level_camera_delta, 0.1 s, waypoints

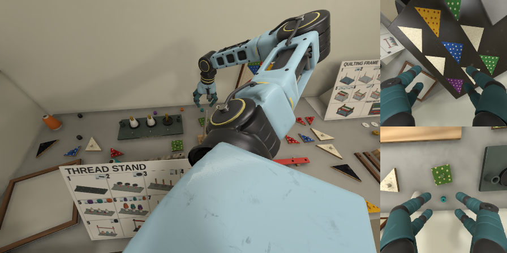R 74 521 560, -1 100 5, -100 -1 -7, 44, tips 18 -30 131, 19 30 131, -19 30 131, -19 -30 131. L -482 319 -188, 0 100 0, -55 0 -83, 80, tips 18 48 131, 19 -48 131, -19 -49 131, -19 48 131. Base. Head -64 52. Camera 632, 0 79 61, 100 0 0

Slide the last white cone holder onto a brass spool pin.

R580520530494506500502t500500500i500501500m500501500r500500500 L500500500500499500499t500500500i500500500m500500500r500500500 B500500500 E501500
